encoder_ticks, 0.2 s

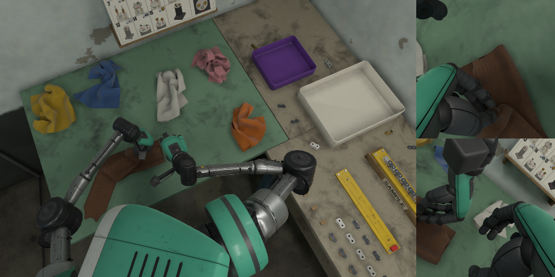R joints 35 64 -59 141 7 -75 75, 410 -156 952, 27 0 -96, 96 1 27, 45, tips 15 17 124, 24 77 125, 7 77 125, -10 41 66, -22 39 60. L joints 67 4 -76 64 62 -81 -27, 485 -49 864, -1 49 -87, -11 87 48, 0, tips 15 -40 124, 21 -56 126, 4 -55 125, -12 -49 122, -27 -51 109. Torso joints 310. Base. Camera -27 -108 2042, 35 -16 -92, -43 -90 0
2451,2777,1371,3657,2131,1191,2902,45,15,17,124,24,77,125,7,77,125,-10,41,66,-22,39,60,2810,2090,1186,2781,2757,1131,1745,0,15,-40,124,21,-56,126,4,-55,125,-12,-49,122,-27,-51,109,310,0,0,2048

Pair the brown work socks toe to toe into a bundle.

2453,2789,1379,3661,2148,1197,2902,45,15,16,124,24,77,125,7,77,125,-10,41,66,-21,39,59,2806,2081,1180,2768,2751,1137,1738,0,15,-42,123,21,-54,125,4,-55,125,-12,-49,122,-27,-51,109,310,0,0,2048
